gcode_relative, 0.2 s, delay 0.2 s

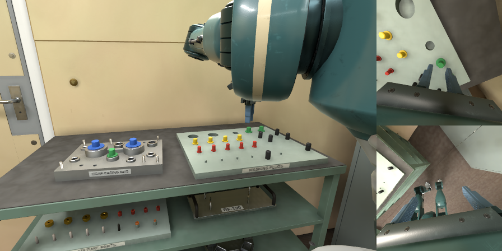R 341 -187 248, 0 0 -100, 0 -100 0, 110. L 573 249 77, -1 0 -100, 98 -21 -1, 31. Base. Camera -270 210 292, 90 33 -29, 34 -94 -1

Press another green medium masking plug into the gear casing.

G4 P0
